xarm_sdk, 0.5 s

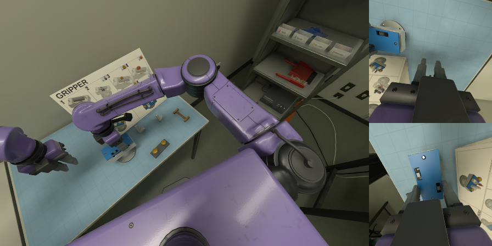R 418 131 103, 0 0 -100, 96 29 0, 58. L 390 305 146, 0 0 -100, -29 96 0, 24. Camera 110 -29 627, 45 -22 -87, -44 -90 0
right.set_servo_cartesian([418.4, 130.7, 103.4, 179.9, -0.2, 106.8])
right.set_gripper_position(527)
left.set_servo_cartesian([390.2, 304.7, 146.2, -179.9, 0.1, -163.3])
left.set_gripper_position(214)

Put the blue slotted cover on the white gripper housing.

right.set_servo_cartesian([418.5, 131.3, 95.5, 179.9, -0.2, 106.8])
right.set_gripper_position(436)
left.set_servo_cartesian([390.1, 304.6, 146.3, -179.9, 0.1, -163.3])
